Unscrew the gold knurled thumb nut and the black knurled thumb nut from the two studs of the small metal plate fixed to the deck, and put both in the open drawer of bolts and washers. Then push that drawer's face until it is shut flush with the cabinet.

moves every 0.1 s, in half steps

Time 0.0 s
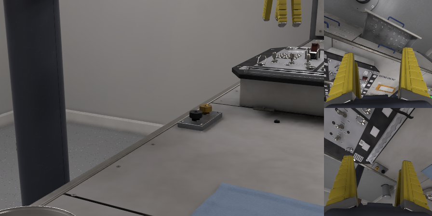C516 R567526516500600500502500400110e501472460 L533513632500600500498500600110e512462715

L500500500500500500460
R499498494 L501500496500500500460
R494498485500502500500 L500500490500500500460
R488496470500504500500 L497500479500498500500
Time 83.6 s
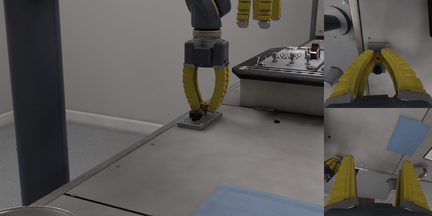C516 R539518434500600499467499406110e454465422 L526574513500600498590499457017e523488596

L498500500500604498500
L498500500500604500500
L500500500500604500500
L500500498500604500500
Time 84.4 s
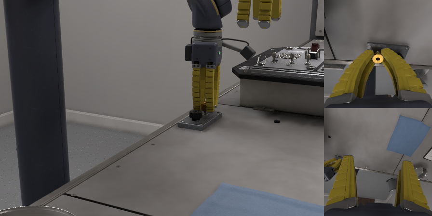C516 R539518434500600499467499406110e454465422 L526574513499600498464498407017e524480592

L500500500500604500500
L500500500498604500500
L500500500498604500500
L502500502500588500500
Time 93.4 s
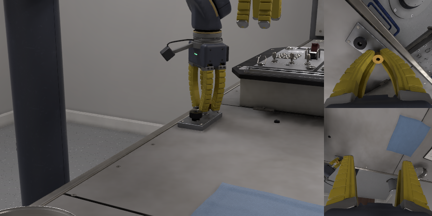C516 R539518434500600499467499406110e454465422 L526574513500600502462499593011e523475588

L500500500500462500500
L500500500500458500500
L500500500500456500500
L500500500500456498500
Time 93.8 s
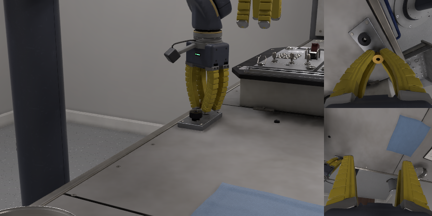C516 R539518434500600500467499406110e454465422 L526574513500600502437499578011e523476589

L500500500500456498500
L500500500500458500500
L500500500500458500500
L500500500500458500500
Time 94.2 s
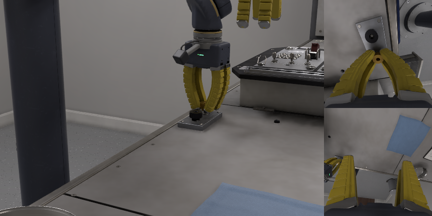C516 R539518434500600500467499406110e454465422 L526574513500600502416499555011e523477589

L500500500500458498500
L500502500500458498500
L500502500500456498500
L500500500500460500500
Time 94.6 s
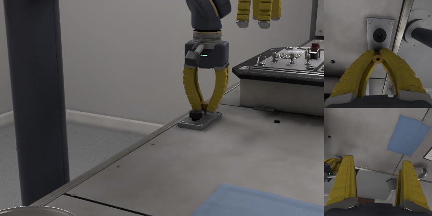C516 R539518434500600499467499406110e454465422 L526574513500600502404500527011e523478590

L500500500500474500500
hold
hold
hold
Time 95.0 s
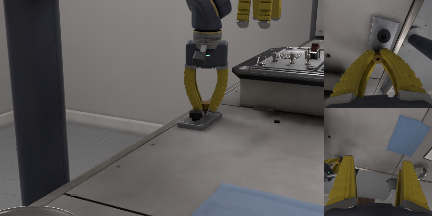C516 R539518434500600500467499406110e454465422 L526574513500600502401500515011e523479590

L500500500500478500500
L500500500500438498500
L500500500500408498500
L500500500498398498500
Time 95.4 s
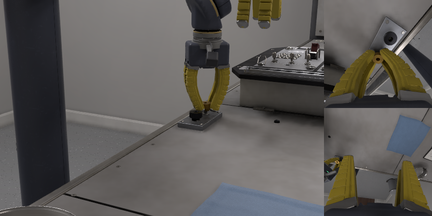C516 R539518434500600500467499406110e454465422 L526574513500600502402501478011e523480590

L500502500498398498500
L500500500500396498500
L500500500500396498500
L500500500500396498500
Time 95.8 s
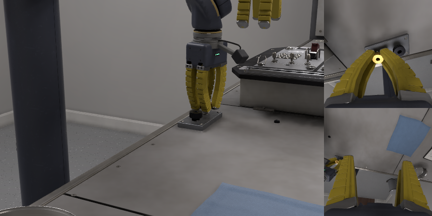C516 R539518434500600500467500406110e454465422 L526574513500600502443501418011e523484592

L500500500500396498500
L500500502500396498500
L500500502500396498500
L500500502500396498500
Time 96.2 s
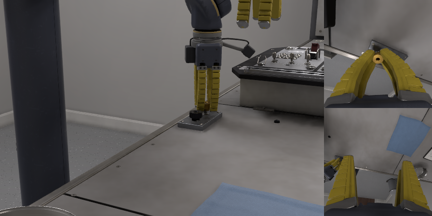C516 R539518434500600500467500406110e454465422 L526574513500600502514502401011e523488594

L500500500500396498500
L502500500500396498500
L502502498500396498500
L500502500498396498500
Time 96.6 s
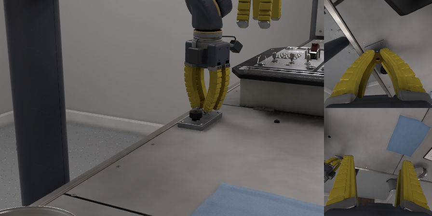C516 R539518434500600500467500406110e454465422 L526574513500600502577501437011e521493595

L500500500498396498500
L500500500500396498500
L500500500500398498500
L500500500500430498500
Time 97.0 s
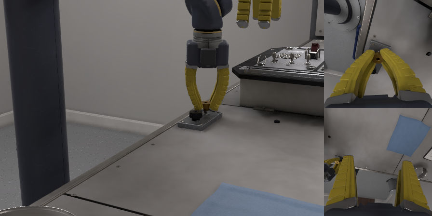C516 R539518434500600500467500406110e454465422 L526574513500600502600500506011e520499596

L500500500500470500500
hold
hold
L500498500500500500500
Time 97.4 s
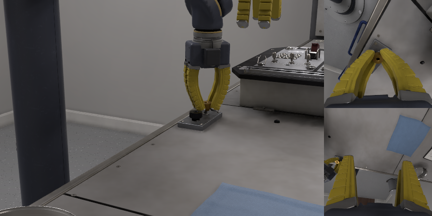C516 R539518434500600500467499406110e454465422 L526574513500600502598500519011e519500596

L500496500
hold
L500498500
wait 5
L500498500
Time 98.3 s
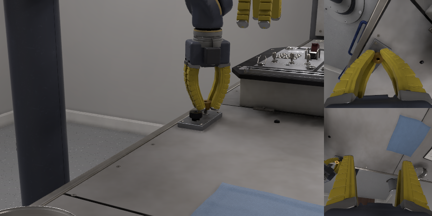C516 R539518434500600500467499406110e454465422 L526573513500600502598500519011e520499596

hold
L500498500
L500498500
hold
L500498500
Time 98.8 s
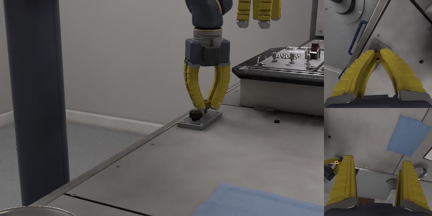C516 R539518434500600499467499406110e454465422 L526573513500600502598500519011e520499596

hold
L502498500
hold
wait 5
L500494500
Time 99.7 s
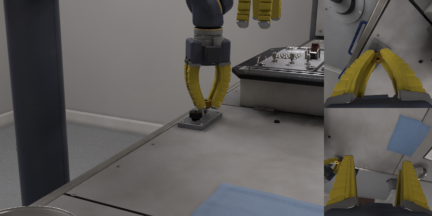C516 R539518434500600499467499406110e454465422 L526573513500600502598500519011e520499596

L500488500
L500476500
L500468498
L500464500
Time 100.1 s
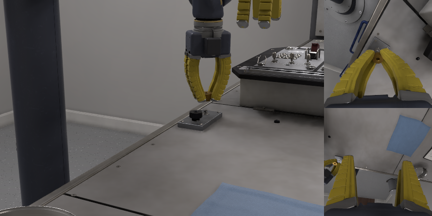C516 R539518434500600500467499406110e454465422 L526567512500600502598500519011e521496597

L495468503500504500500
L485474516500506500500
L473478532500510500500
L457482556502512500500
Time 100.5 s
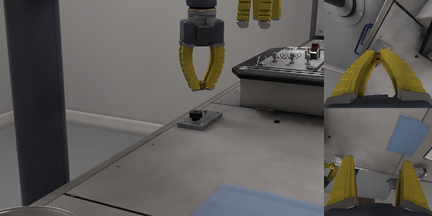C516 R539518434500600500467500406110e454465422 L522562517501600501599499514011e524493601

L448486575502512502500
L448488589502512502500
L455492596502514502500
L473496595502514502500
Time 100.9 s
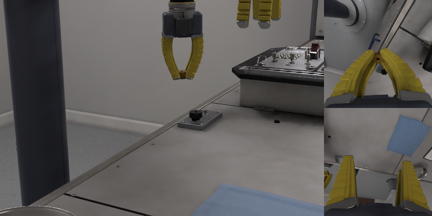C516 R539518434500600500467500406110e454465422 L512560535501600501600499505011e530493616

L491500588502514502500
L505504584502514502500
L511508585502514502500
L513516585502512502500
